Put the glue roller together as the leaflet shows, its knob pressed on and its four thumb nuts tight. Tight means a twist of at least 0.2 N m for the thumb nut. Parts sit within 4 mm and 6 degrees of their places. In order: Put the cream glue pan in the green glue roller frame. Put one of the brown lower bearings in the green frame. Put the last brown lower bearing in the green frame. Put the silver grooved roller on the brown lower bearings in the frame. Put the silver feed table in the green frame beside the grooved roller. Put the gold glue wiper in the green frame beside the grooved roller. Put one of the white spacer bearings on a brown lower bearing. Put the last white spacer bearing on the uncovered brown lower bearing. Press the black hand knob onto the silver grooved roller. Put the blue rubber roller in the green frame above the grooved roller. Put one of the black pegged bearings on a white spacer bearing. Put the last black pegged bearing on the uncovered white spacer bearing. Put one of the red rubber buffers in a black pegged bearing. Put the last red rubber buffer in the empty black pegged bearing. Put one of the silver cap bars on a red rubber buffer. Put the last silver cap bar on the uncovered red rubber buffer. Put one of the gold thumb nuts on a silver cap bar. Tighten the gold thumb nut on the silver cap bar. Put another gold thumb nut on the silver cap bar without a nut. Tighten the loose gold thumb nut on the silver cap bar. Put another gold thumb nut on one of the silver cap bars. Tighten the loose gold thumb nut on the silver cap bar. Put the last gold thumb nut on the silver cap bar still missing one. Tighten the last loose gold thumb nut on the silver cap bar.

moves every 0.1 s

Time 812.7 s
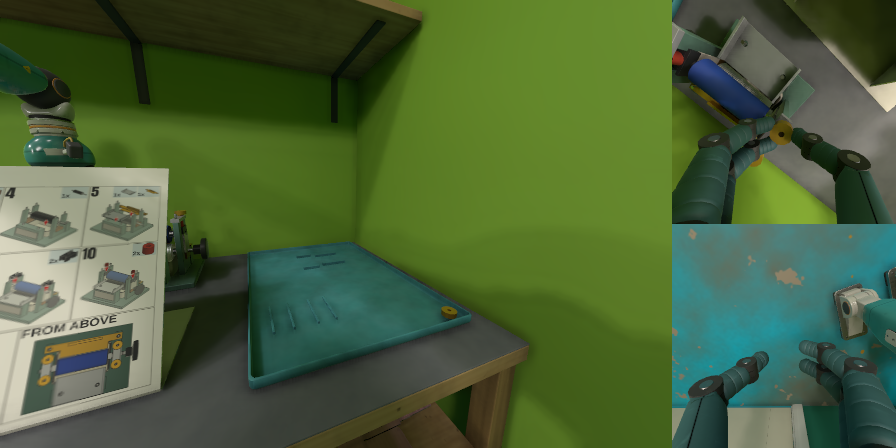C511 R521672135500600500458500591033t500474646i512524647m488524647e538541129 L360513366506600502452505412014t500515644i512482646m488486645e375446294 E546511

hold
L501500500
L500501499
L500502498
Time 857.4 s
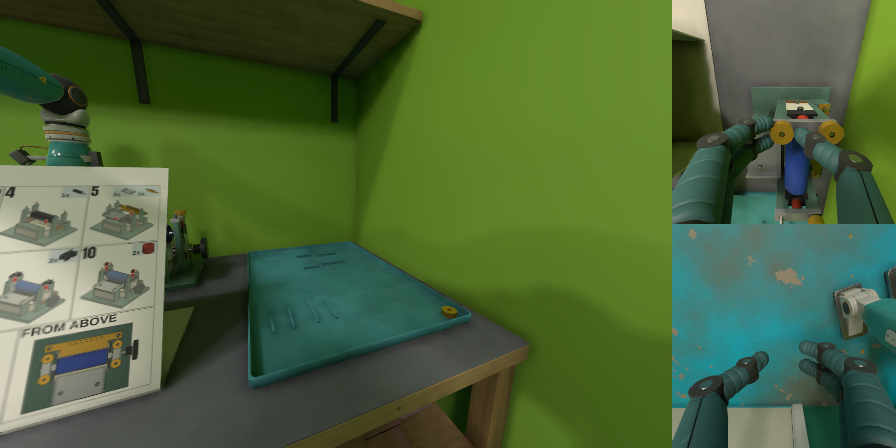C511 R521672135500600500458500591033t500474646i512524647m488524647e539541129 L361515368500600501464499593020t500519646i512481647m488482647e374451294 E546511

Lt500495500i500505500m500506500
Lt500498499i500501500m500502499
Lt500487495i500509497m500510496
L500501500500502500500t500477488i500517492m500519491
L500500500500511500500t500470483i500523489m500524488
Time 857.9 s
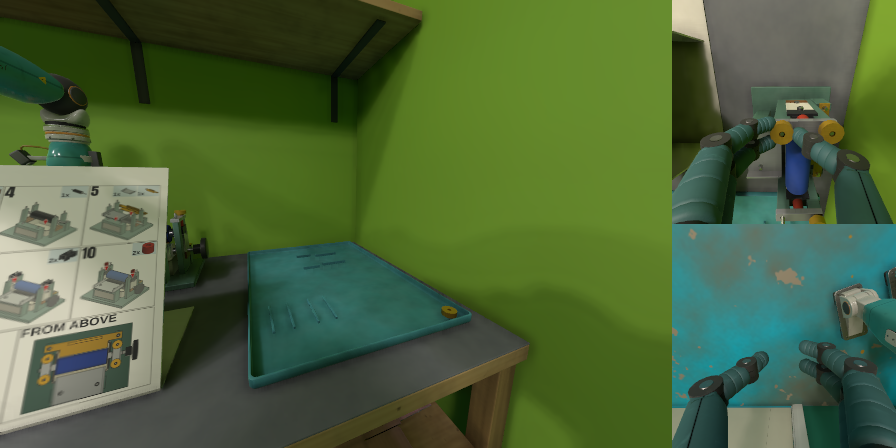C511 R521672134500600500458500591033t500474646i512524647m488524647e539541129 L361515368500600501467499594016t500517645i512483646m488485646e374451294 E546511

L500500500500520500500t500471484m500523489
L500499500500526500500i500523490
L499499500500527500500i500525489m500520491
L499499500500518500500e499504500
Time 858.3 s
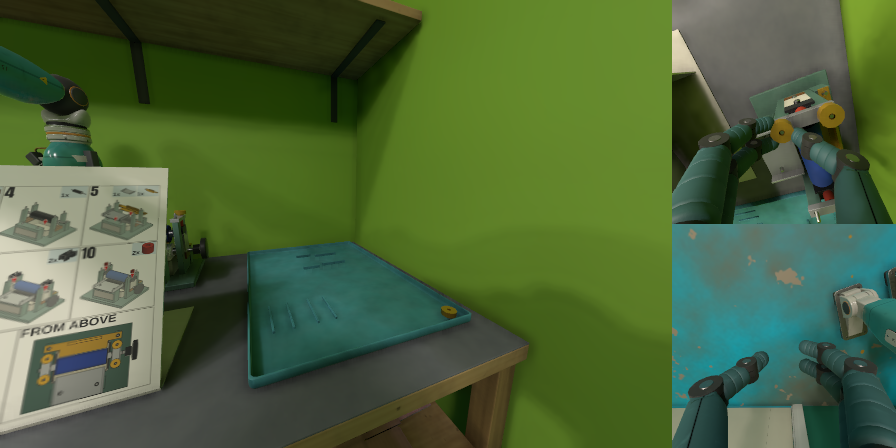C511 R521672135500600500458500591033t500474646i512524647m488524647e539541129 L362515368500600500502500600014t500515644i512482647m488488645e374451294 E546511

hold
hold
hold
L498500500500512500500
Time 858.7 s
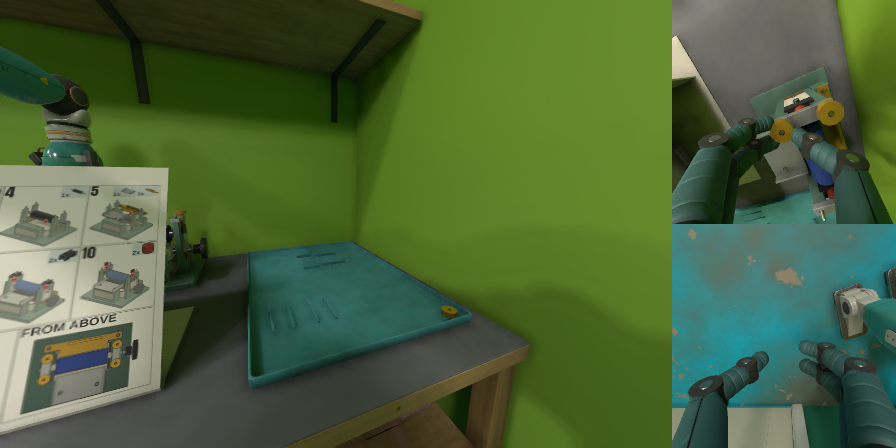C511 R521672135500600500458500591033t500474646i512524647m488524647e539540129 L362515368500600500504500600013t500515644i512482647m488488645e374452294 E546511

L498500500500523500500
L499500500501528500500
L499500500501527500500
L499500500500518500500t500474486i500527488m500518492
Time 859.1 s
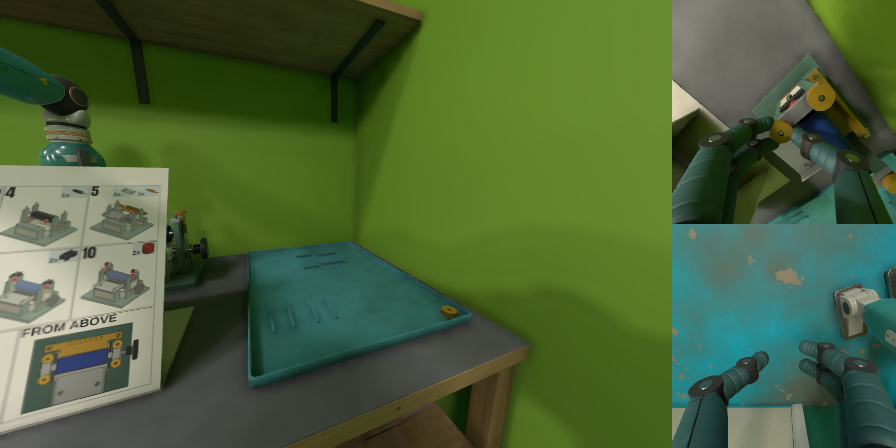C511 R521672135500600500458500591033t500474646i512524647m488524647e539541129 L362515368501600500542500591013t500515644i512482647m488488645e374452294 E546511

hold
hold
hold
L499500500501512501500e498504499
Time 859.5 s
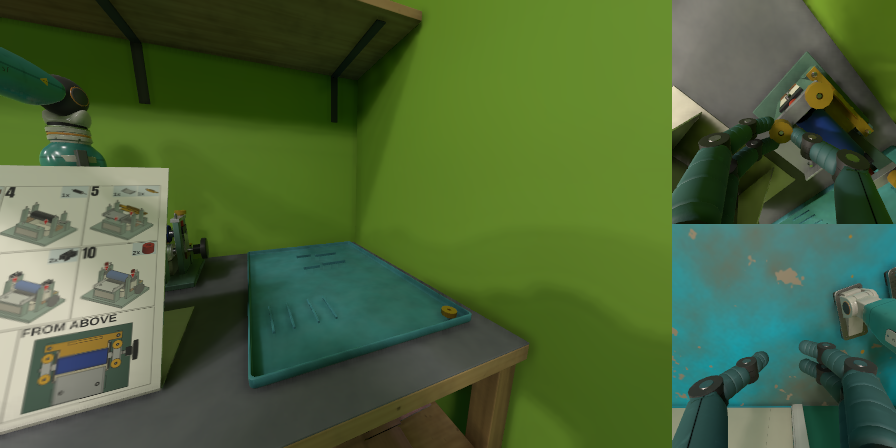C511 R521672135500600500458500591033t500474646i512524647m488524647e539541129 L362515368500600500546500589013t500515644i512482646m488488645e374452294 E546511

L499500500501523501500
L499500501500528500500
L498500501500528500500
L497500503501518500500i500529486m500513494
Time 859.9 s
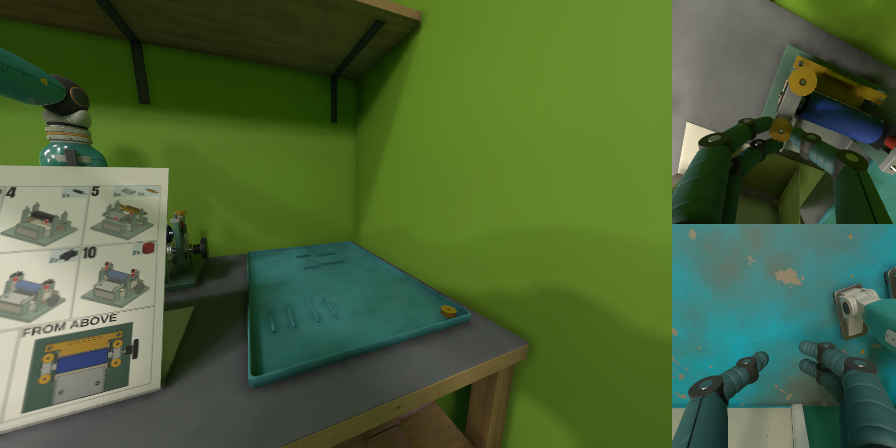C511 R521672135500600500458500591033t500474646i512524647m488524647e538540130 L363515367500600500576500565010t500514644i512481647m488493644e374453294 E546511

L497499503501507500500m500510495
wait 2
Lt500487494i500516494m500505498
Lt500501500i500501500m500501500
Lt500502500i500499500m500499500
L497500504t500502500i500498500m500497500
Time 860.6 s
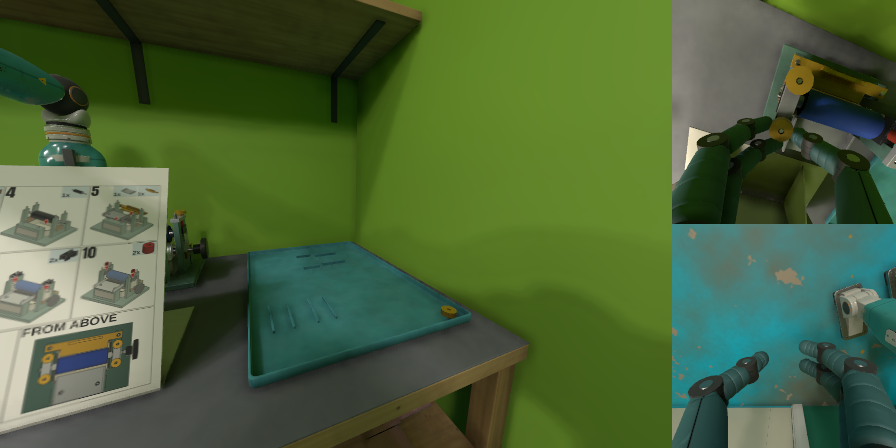C511 R521672135500600500458500591033t500474646i512524647m488524647e539540130 L363515367500600500577500563013t500516644i512479647m488492645e373453294 E546511

Lt500503500i500497500m500496500
Lt500507500i500494499m500487500
Lt500507501m500484501
Li500498500m500483501
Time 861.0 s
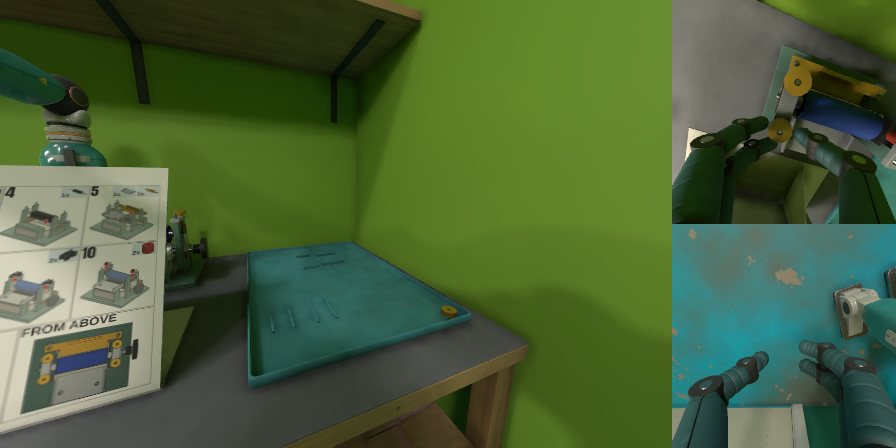C511 R521672135500600500458500591033t500474646i512524647m488524647e539540129 L362515367500600500577500563026t500522644i512474646m488483645e374453294 E546511

Lt500503501i500502500m500486501
Lm500497501
Lm500502501
hold
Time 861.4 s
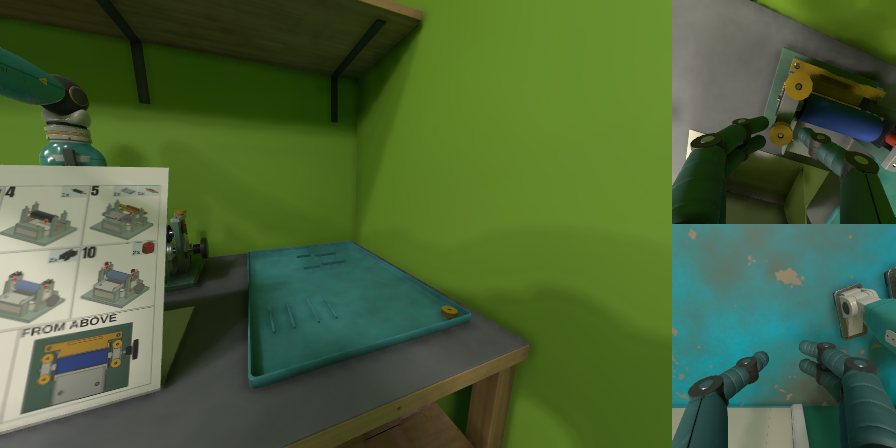C511 R521672135500600500458500591033t500474646i512524647m488524647e539540129 L362515368500600500577500563033t500525645i512476647m488473646e374453294 E546511

L501495500m500503500e499502499
L503485500e499500498
L514482500500498500500
L531488500501496500500
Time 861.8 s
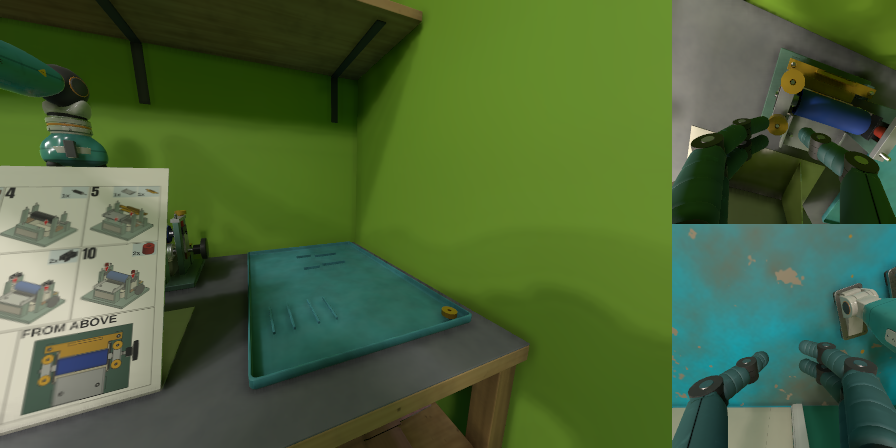C511 R522672135500600500458500591033t500474646i512524647m488524647e539541130 L365511368500600501577499564032t500525645i512476646m488476647e374453293 E546511

L547494501501496500500
L558495501501496499500
L563495501501495499500e503499506
L564496499501495499500e505500510
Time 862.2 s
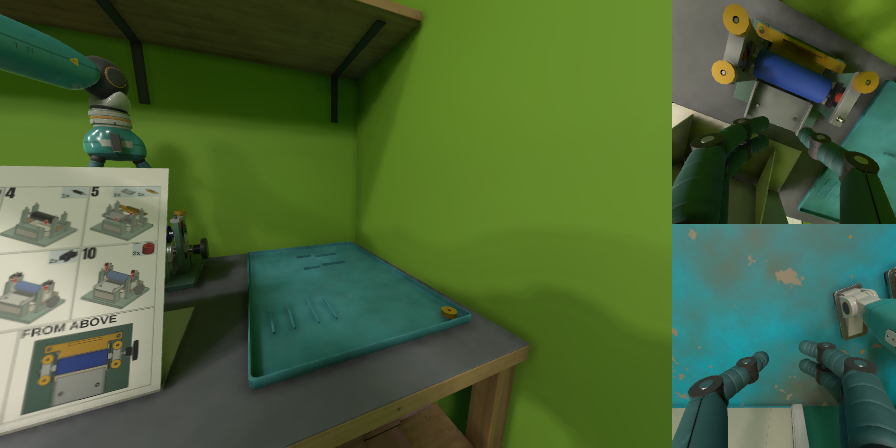C511 R521672134500600500458500591033t500474646i512524647m488524647e538541129 L388508368500600503572498569032t500525645i512476646m488476647e374451293 E546511

L564497499501495499500e508498514
L562499501501495499500e511497519
L561500502501495498500
L560498501501495498500
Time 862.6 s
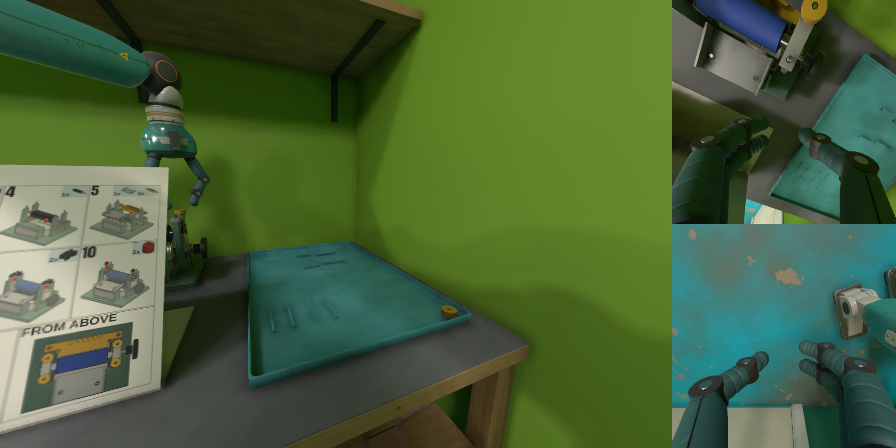C511 R522671135500600500458500591033t500474646i512524647m488524647e539540129 L416507369501600505567496574032t500525645i512476646m488476647e378449301 E546511

L561497500501495499500
L563496499501495499500
L564498498501494498500
L563501497501494498500
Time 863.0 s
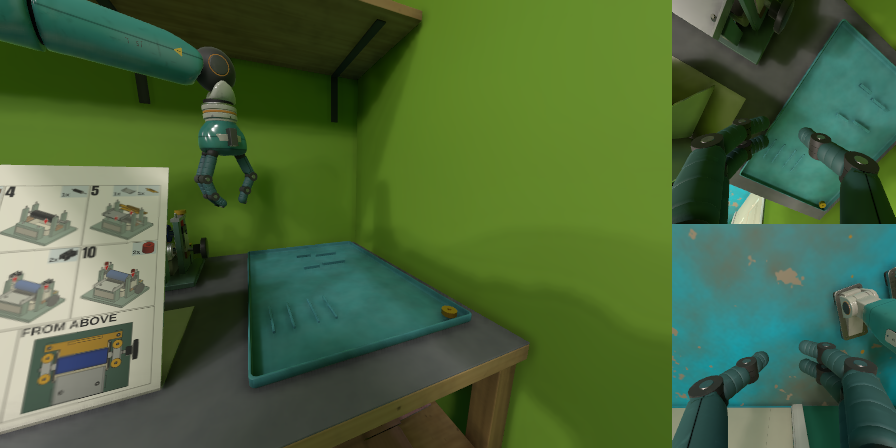C511 R521672135500600500458500591033t500474646i512524647m488524647e539540129 L443506369502600506560494579032t500525645i512476646m488476647e388446313 E546511

L562505494501495499500
L563509491501495499500
L563512489501495499500
L561513490501495499500e541497525
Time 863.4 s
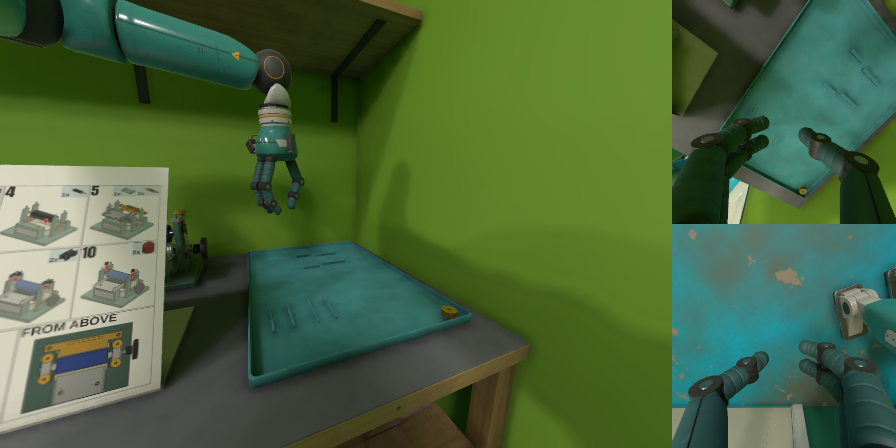C511 R521672135500600500458500591033t500474646i512524647m488524647e539540129 L471509365502600508554492584032t500525645i512476646m488476647e404445326 E546511

L560515489501495498500e543496522
L558517488501495498500
L556521486501496499500
L557522486502496499500
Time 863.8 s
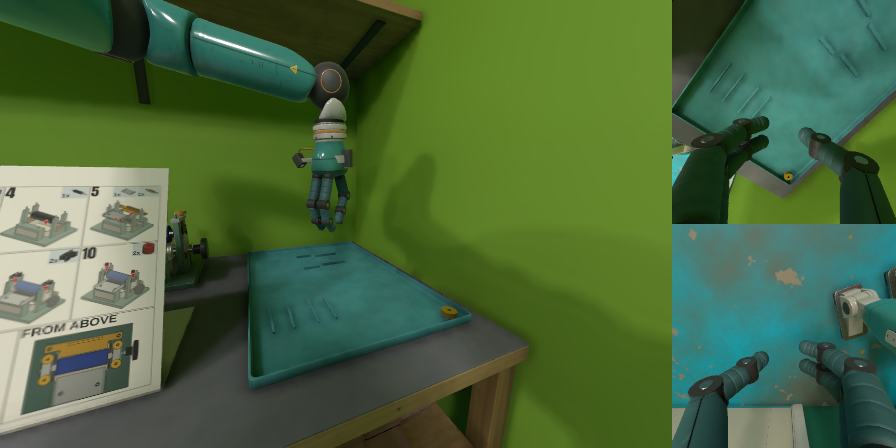C511 R521672135500600500458500591033t500474646i512524647m488524647e539541130 L496517360503600510548490587032t500525645i512476646m488476647e424445335 E546511

L556523486501495498500
L556523486501495498500e552506508
L556523485501495499500
L557522485502495499500
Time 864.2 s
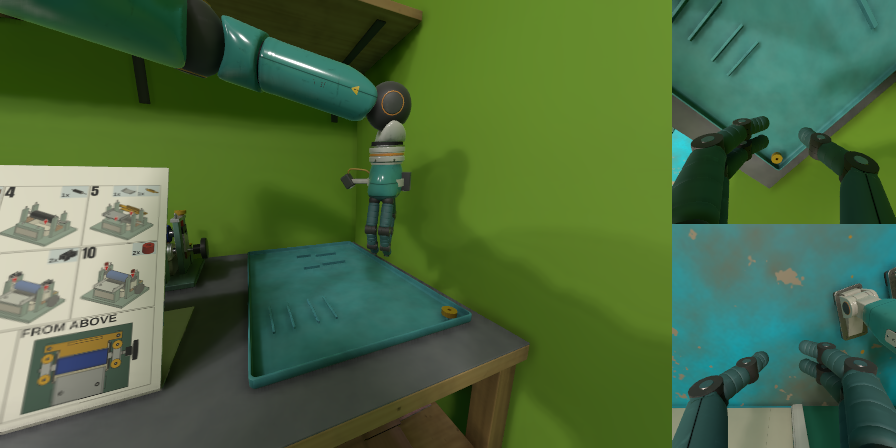C511 R521672135500600500458500591033t500474646i512524647m488524647e539541129 L521527354504599511541488590032t500525645i512476646m488476647e448448339 E546511

L555523485501495498500
L549521486501496498500
L537518489501497498500
L522516494501498499500
